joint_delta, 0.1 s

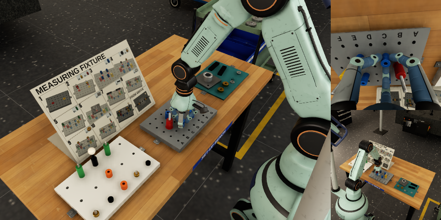R joints -2 23 121 -1 28 -55, 396 11 889, 0 0 -100, 54 84 0, 21, tips 0 -18 147, 15 9 147, -16 10 146. Torso joints 280. Base. Camera 4 610 1619, 45 -57 -69, -78 -63 1

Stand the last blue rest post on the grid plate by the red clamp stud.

R496473497500530504515t500492500i508504500m493504500 B500500500
